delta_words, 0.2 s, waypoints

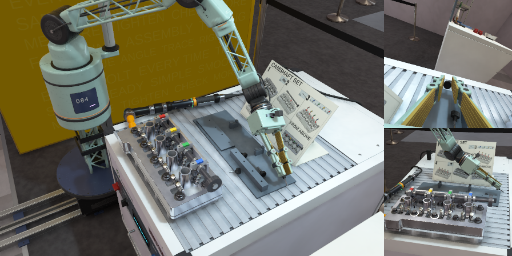R 350 916 883, 27 51 -81, -87 -22 -43, 24. Camera 995, 0 63 78, 100 0 0

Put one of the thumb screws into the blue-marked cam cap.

R left 20 up 52 near 5 tipaway 8 ccw 1 tipleft 3 close 24
